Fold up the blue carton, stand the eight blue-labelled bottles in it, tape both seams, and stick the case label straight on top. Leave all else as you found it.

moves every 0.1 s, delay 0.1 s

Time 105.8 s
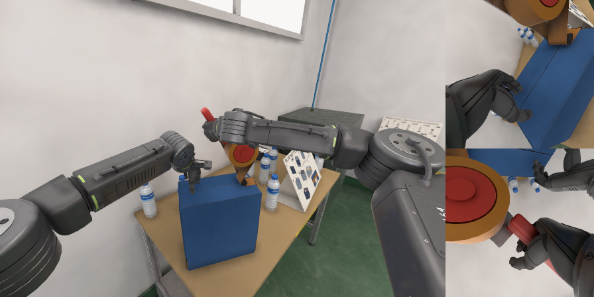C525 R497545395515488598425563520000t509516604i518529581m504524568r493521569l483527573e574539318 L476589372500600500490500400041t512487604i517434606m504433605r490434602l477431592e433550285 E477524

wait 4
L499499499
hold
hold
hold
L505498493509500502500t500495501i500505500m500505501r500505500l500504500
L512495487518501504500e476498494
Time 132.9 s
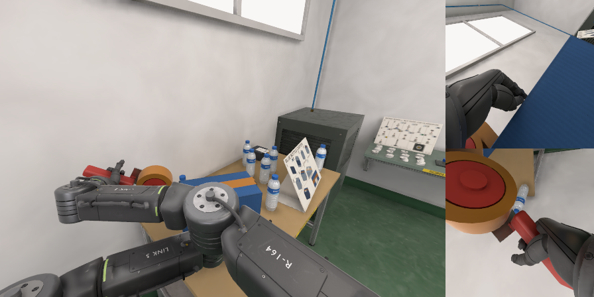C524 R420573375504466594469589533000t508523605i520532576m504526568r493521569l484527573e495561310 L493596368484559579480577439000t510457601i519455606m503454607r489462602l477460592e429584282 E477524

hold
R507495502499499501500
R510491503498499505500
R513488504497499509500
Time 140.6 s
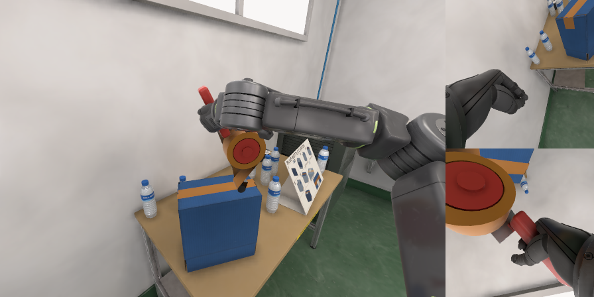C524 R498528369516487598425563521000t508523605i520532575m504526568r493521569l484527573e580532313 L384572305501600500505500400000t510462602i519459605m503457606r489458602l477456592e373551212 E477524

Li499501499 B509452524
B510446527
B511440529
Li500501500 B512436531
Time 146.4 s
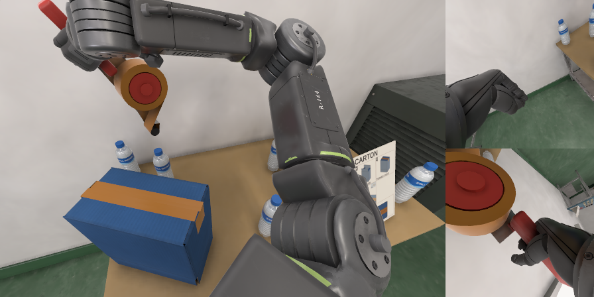C542 R434521355470488595424563484000t508523605i520532575m504526568r493521569l484527573e531525341 L361565246500600500550500413000t510463602i518459605m503458606r489458602l477456592e393544157 E450541

Re507478488
Re508473485
Re507475485
hold
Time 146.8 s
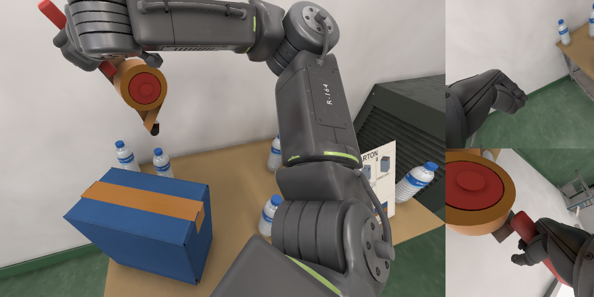C542 R433521355470487595424563484000t508523605i520532575m504526568r493521569l484527573e533519338 L361565246500600500550500413000t510463602i518459605m503458606r489458602l477456592e393544157 E450541

hold
hold
hold
hold
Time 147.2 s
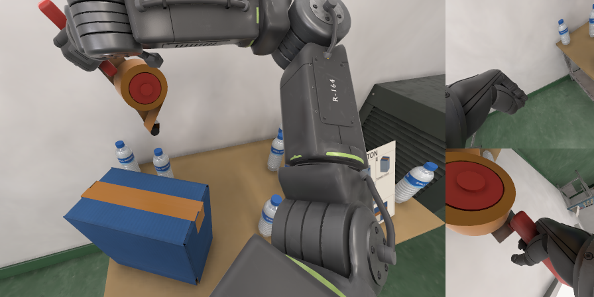C542 R433521355470487595424563484000t508523605i520532575m504526568r493521569l484527573e534515336 L361565246500600500550500413000t510463602i518459605m503458606r489458602l477456592e393544157 E450541

hold
R509511504495506502500
R517524509490512504500e503507504
R526539515485518507500e505512507 Li500501500
R532547519481522509500e507516509
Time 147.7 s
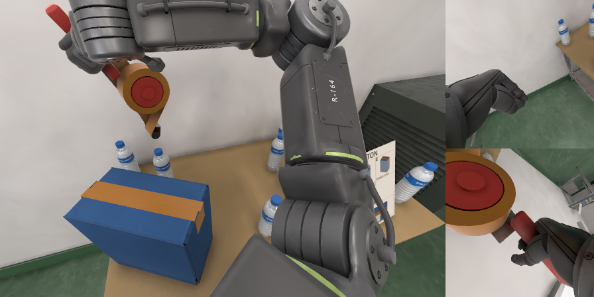C542 R436525356475491597421560486000t508523605i520532575m504526568r493521569l484527573e535516336 L361565246500600500550500413000t510463602i518459605m503458606r489458602l477456592e393544157 E450541

R535552521479524511500e509515508
R536555522478526511500e510512506
R537555522478526511500e510515506
R537555522478526511500e511520508
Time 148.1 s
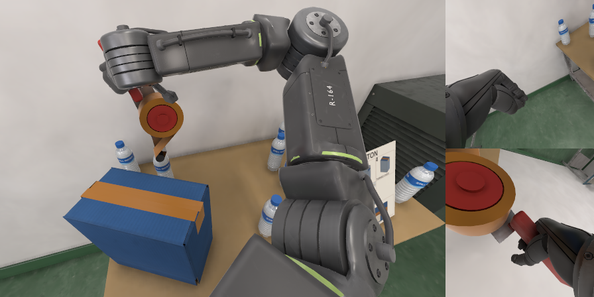C542 R447542363500511599412548495000t508523605i520532575m504526568r493521569l484527573e538521339 L361565246500600500550500413000t510463602i518459605m503458606r489458602l477456592e393544157 E450541

R537554523477526511500e513524509
R537554524477526511500e514525508
R537555524477526511500
R538555524477526511500 Lt500501500
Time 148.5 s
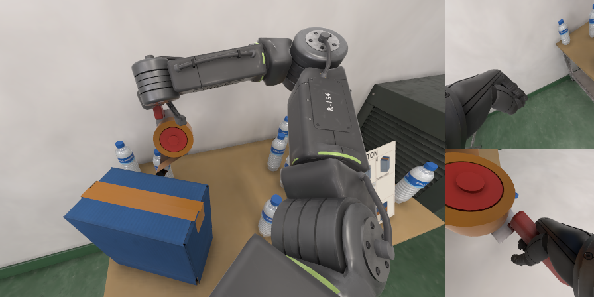C542 R459562370525537589408536511000t508523605i520532575m504526568r493521569l484527573e543528341 L361565246500600500550500413000t510463602i518459605m503458606r489458602l477456592e393544157 E450541

R538555523477526511500
R538555524477526511500
R538555524477526511500
R539555525477525511500
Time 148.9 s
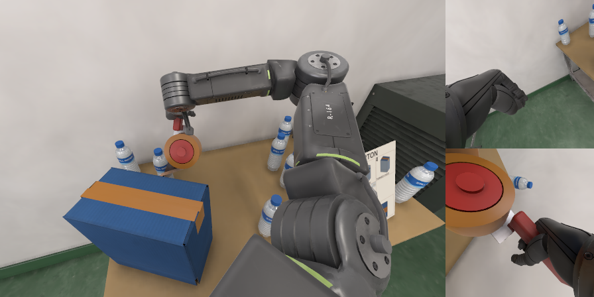C542 R472581378542562566409530530000t508523605i520532575m504526568r493521569l484527573e549538343 L361565246500600500550500413000t510464602i518459605m503458606r489458602l477456592e393544157 E450541

R539554525478525512500
R539554525478525512500
R539555525478526512500
R540555526478526512500
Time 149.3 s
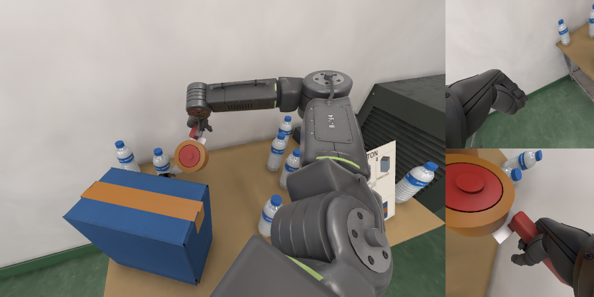C542 R485600386548580535417528549000t508522605i520532575m504526568r493521569l484527573e556547342 L361565246500600500550500413000t510464602i518459605m503458606r489458602l477456592e393544157 E450541

R540556526478526512500
R540556526478525513500
R540556525478525513500
R538554524480524512500
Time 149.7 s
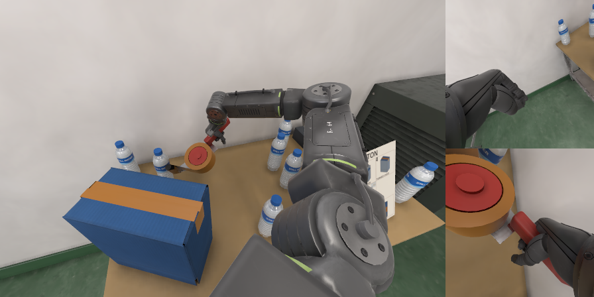C542 R498620393542591499430533564000t508522605i520532576m504526568r493521569l483527573e558553342 L361565246500600500550500413000t510464602i518459605m503458606r489458602l477456592e393544157 E450541

R530550518485519510500
R520546512490513507500
R510543506
R504541502
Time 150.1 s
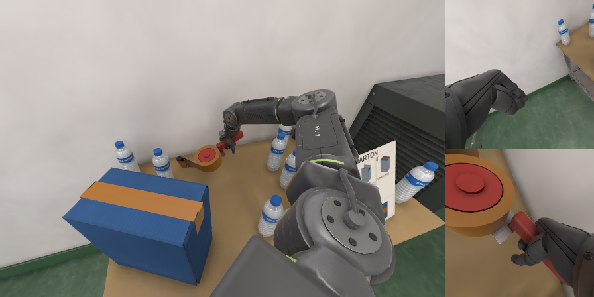C542 R508638399529592473443540572000t508522605i520532576m504526568r493521569l483527573e554558343 L361565246500600500550500413000t510464602i518459605m503458606r489458602l477456592e392544157 E450541

R501538499
R499533498
R499525498 Li500501500
R499518498
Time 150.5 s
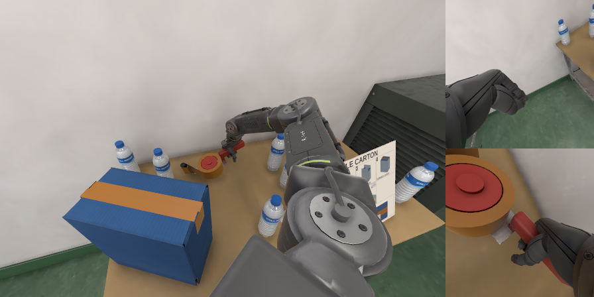C542 R509652400528591470444540573000t508522605i520532576m504526568r493521569l483527573e548563345 L361565246500600500550500413000t510464602i518459605m503458606r489458602l477456592e393544157 E450541

R499513498
R500510498
R500506498
R500503498
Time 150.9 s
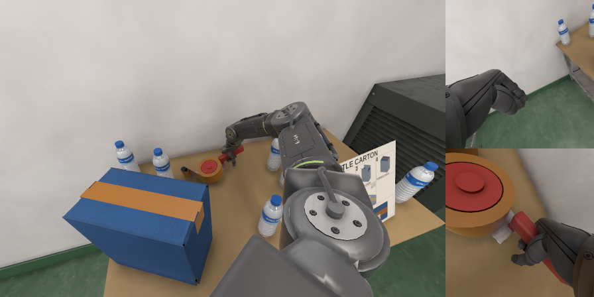C542 R509658400527592471444540573000t508522605i520532575m504526568r493521569l483527573e545567345 L361565246500600500550500413000t510464602i519459605m503458606r489458602l477456592e393544157 E450541

R500501498500500501500 Lt500499500
hold
hold
hold
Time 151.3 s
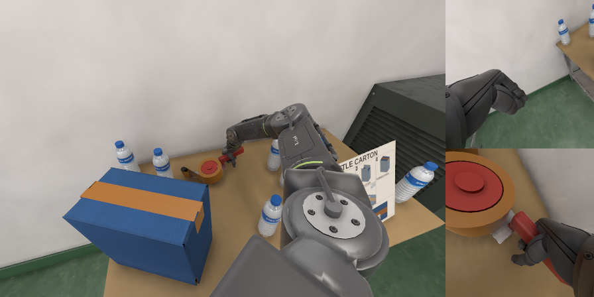C542 R509659400526592471443539573000t508522605i520532575m504526568r493521569l483527573e546567345 L361565246500600500550500413000t510463602i519459605m503458606r489458602l477456592e392544157 E450541

Rt487481496i499501505m500503509r499505510l499508508
Rt484483495i498507509m500505511r499506511
Rt485488495i498508509m500506511r499507511l499509508
Ri498509508m500507511r499509510l499510506
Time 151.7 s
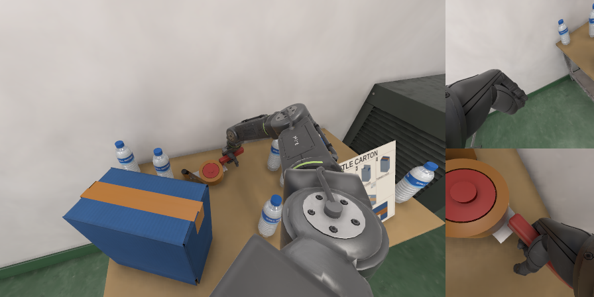C542 R509659400526592471443539573012t495508602i518537583m504529577r492526579l482534580e546567345 L361565246500600500550500413000t510463602i519459605m503458606r489458602l477456592e393544157 E450541

R500499499t501497500i498510507m500508510r499509510l499511506
Rt506496502i497511507m500509510r499510509l500512505
Rt506498502i497512506m500510509r500511508l501512504
Rt504501501i498512504m500511508r500512507l502513502
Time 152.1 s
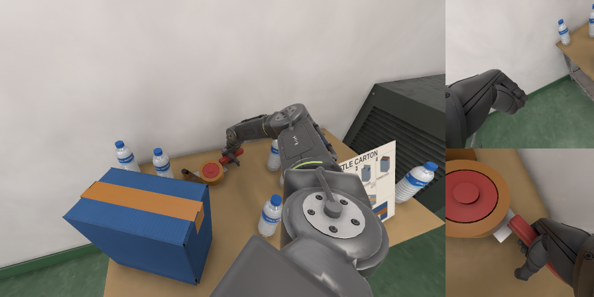C542 R509659400526592471443539572028t495503602i515550593m504539590r491538591l480548588e545567345 L361565246500600500550500413000t510463602i519459605m503458606r489458602l477456592e392544157 E450541

Ri498513504m500512508r500513506l502513501
Rt501501500i498511503m500513507r499514505l502509501
Ri498506503m500514506r499514504l502503501
Ri501501503m500514505r499515503l500499502
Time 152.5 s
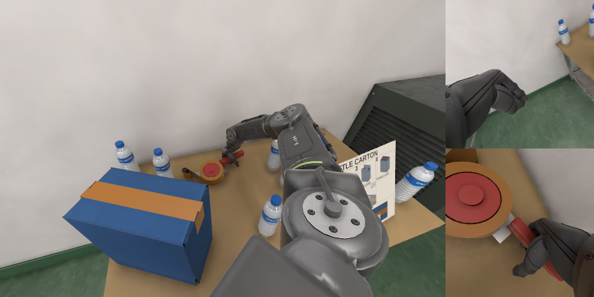C542 R509659400526592471443539572041t498505602i514565598m504554600r491555599l481562590e545567345 L361565246500600500550500413000t510463602i519459605m503458606r489458602l477456592e393544157 E450541

Ri501500502m500515503r499513502l499494502 Li499502499
Ri501499502m500514502r499510502l499499502
Rt501502500i501501502m500505502r500503501l498503501
Rt500500501i499512500m500503501r500503500l498510500
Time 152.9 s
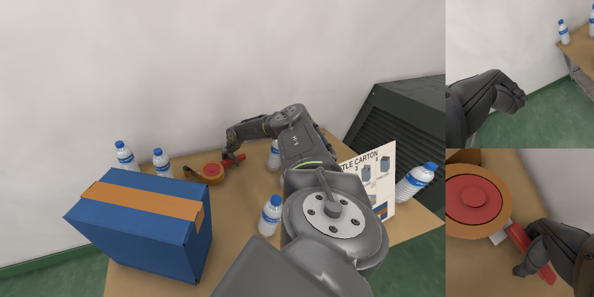C542 R509659400526592471443539572052t498505602i515567601m503572605r490571603l480560593e545567345 L361565246500600500550500413000t510463602i518459605m503458606r489458602l477456592e392544157 E450541

Rt500499500i500515499 Lt500501500
Ri500515499l499506500
Ri501505501l499504500
Ri502495503l499504499
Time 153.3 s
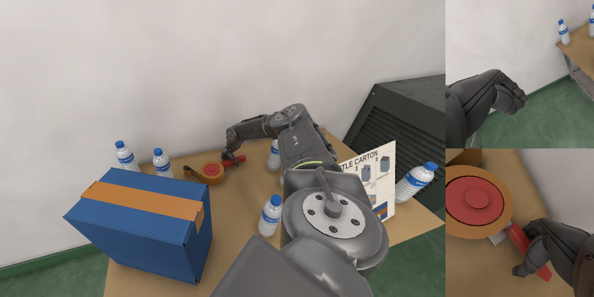C542 R509659400526592471443539573061t498505602i515583601m503573605r490573602l478570593e545567345 L361565246500600500550500413000t510464601i518459605m503458606r489458602l477456592e393544157 E450541

Ri502491503l499505499
Ri502492502
hold
hold
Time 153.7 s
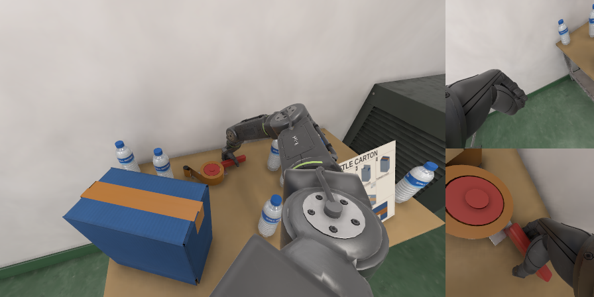C542 R509659400526592471443539573057t498505602i517575605m503573605r490573602l477575592e545567345 L361565246500600500550500413000t510464601i518459605m503458606r489458602l477456592e393544157 E450541

Ri500498501
Ri500497501
R499499499
Ri500496501
hold
Ri500498500
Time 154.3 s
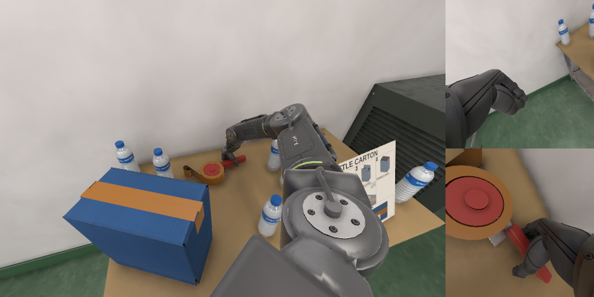C542 R509659400526592471443539573055t498505602i517572606m503573605r490573602l477575592e545567345 L361565246500600500550500413000t510464601i518459605m503458606r489458602l477456592e393544157 E450541

Ri501500499
Ri501502498
Ri501504498
R500497499t514500502i500502500r500501500
R500490499
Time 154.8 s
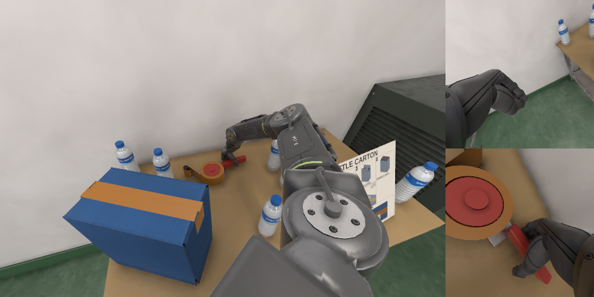C542 R508659400526592471443539573056t499505602i518574604m503573605r490573602l477575592e545567345 L361565246500600500550500413000t510464601i518459605m503458606r489458602l477456592e393544157 E450541

R500482499
R500474499
R501468499
R501460499t501501500e514480498
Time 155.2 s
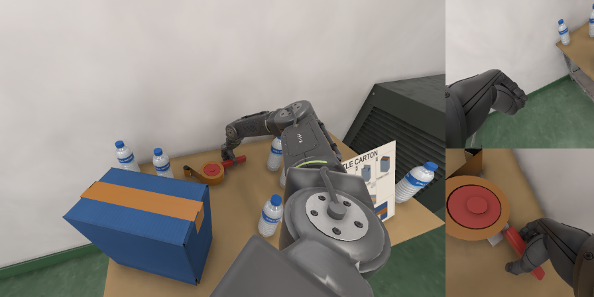C542 R508654400526592471443539573057t512504604i518574605m503573605r490574602l477575592e547565345 L361565246500600500550500413000t510464601i518459605m503458606r489458602l477456592e393544157 E450541

R501454499e516481497
R500453499e515482496
R501458498
R500472498
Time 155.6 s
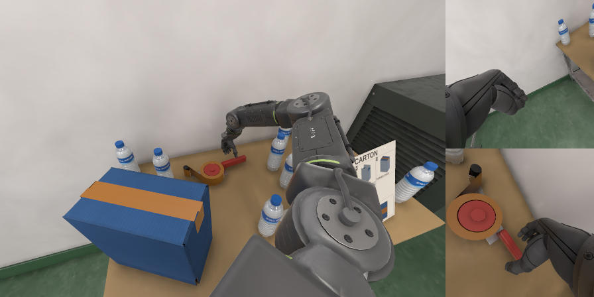C542 R508639400526592471443539573056t512505604i518574605m503573605r490574602l477575592e553559344 L361565246500600500550500413000t510464601i518459605m503458606r489458602l477456592e392544157 E450541

R500485499
hold
hold
hold
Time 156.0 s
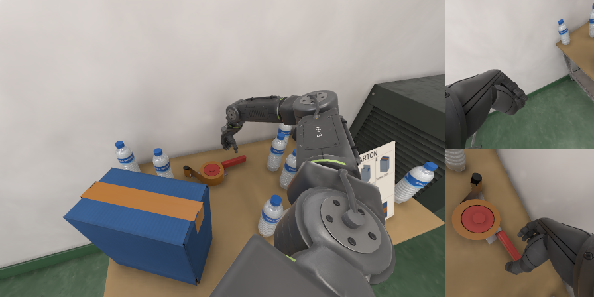C542 R508634400526592471443539573056t512505604i518574605m503573605r490574602l477575592e555557343 L361566246500600500550500413000t510464601i518459605m503458606r489458602l477456592e392544157 E450541

R499498498499501501500
R489494493496505504500t500495500i500505500m500506500r500505500l500505498 Lt500505502i500496501m500496501r499495502l498496501
R475488488493510507500t500489500i500511500m500511500r500510500l500509496 Lt499524505i502477504m499477504r499477504l495481502
R459482481488516511500t500485499i500514499m500515500r500512500l500509496 Lt499539503i501459502m499463502r500460502l498466498
R447476476484521515500 Lt501540499i499462499m501464499r501461498l501464493
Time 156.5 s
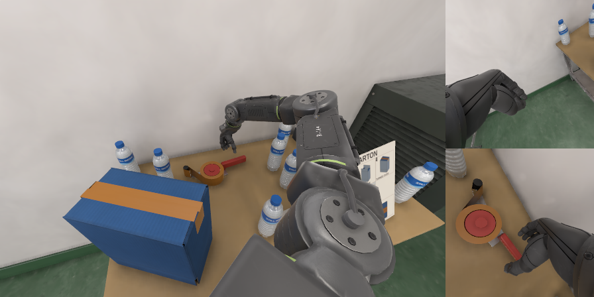C542 R505633399521592466445540574067t512500604i518580605m503579606r489579602l477579590e555557343 L361565246500600500550500413007t510471604i518452607m503450608r488450605l475449594e392544157 E450541

R440471471481524517500r500506500l500506497 Lt502527496i498475495m501478497
R438468468479525517500 Lt502513497m501487497r501489497l502489495
R438465466476525516500e484492504 Ll501496498e500500500
R439462464474525515500 Lt501501500
